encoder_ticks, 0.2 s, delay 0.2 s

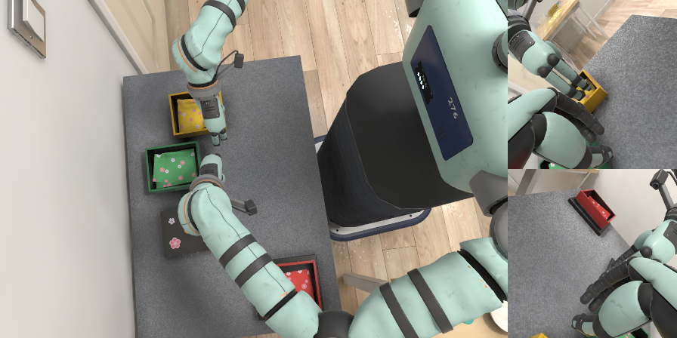R joints 49 49 -43 103 106 -78 -14, 467 -112 89, 0 1 -100, 9 100 1, 14, tips 13 26 105, 18 52 106, 3 53 106. L joints 76 36 -71 84 115 -62 -25, 493 -14 87, -1 0 -100, 9 100 0, 14, tips 13 -26 105, 18 -52 105, 3 -52 105. Torso joints 211. Base. Camera 440 169 918, -3 -21 -98, -97 23 -2
2611,2601,1564,3217,3251,1157,1885,14,13,26,105,18,52,106,3,53,106,2914,2454,1236,3001,3361,1344,1766,14,13,-26,105,18,-52,105,3,-52,105,211,0,0,2048

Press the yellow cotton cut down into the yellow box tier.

2586,2651,1598,3173,3326,1136,1786,13,13,26,105,18,52,106,3,53,106,2946,2349,1232,2888,3352,1347,1766,13,13,-26,105,18,-52,105,3,-53,105,211,0,0,2048
